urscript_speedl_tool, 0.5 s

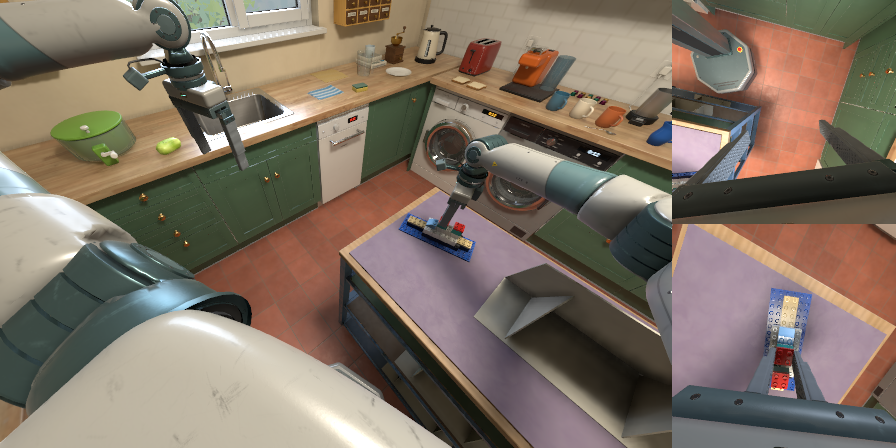R 368 573 487, 0 100 1, 54 0 84, 31. L -288 334 497, 0 100 0, -86 0 51, 128. Base. Camera 1538, 0 78 63, 100 0 0

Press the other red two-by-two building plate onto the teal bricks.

speedl(in_tool([-0.001, 0.001, -0.003, 0.00, 0.00, 0.00]), a=5) # right
rq_move(253) # right
speedl(in_tool([0.001, 0.000, 0.000, 0.00, 0.00, 0.00]), a=5) # left
rq_move(0) # left
set_base([0.000, 0.000, 0.000])
